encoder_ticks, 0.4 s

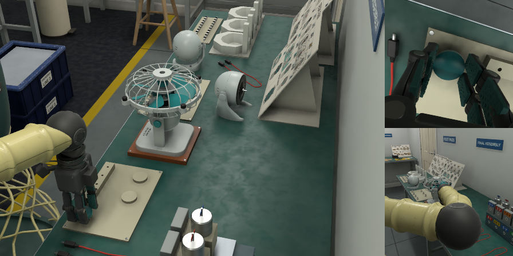R joints 110 67 63 135 89 78 -107, 523 -269 34, 1 1 -100, 11 99 1, 40. Torso joints 534. Base. Camera 913 -1041 844, -13 81 -57, 99 15 -1
3301,2805,2764,3581,3065,2934,830,40,534,0,0,2048

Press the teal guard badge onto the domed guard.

3312,2807,2769,3582,3078,2943,828,31,534,0,0,2048
